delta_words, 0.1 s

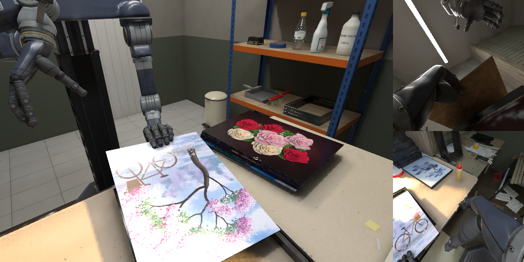R -303 176 446, 50 86 -11, -58 24 -78, 96, tips 15 -12 123, 21 106 124, 4 106 125, -13 107 122, -28 104 102. L -108 313 487, 34 -18 -92, 19 97 -12, 0, tips 17 -42 124, 21 -54 126, 5 -52 124, -12 -49 121, -27 -50 108. Camera 396, -1 48 88, 100 2 0

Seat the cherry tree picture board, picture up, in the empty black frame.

R right 0 tipaway 0 L right 1 down 7 tipaway 0t503459474i497530483m500509495r501504498l501501500
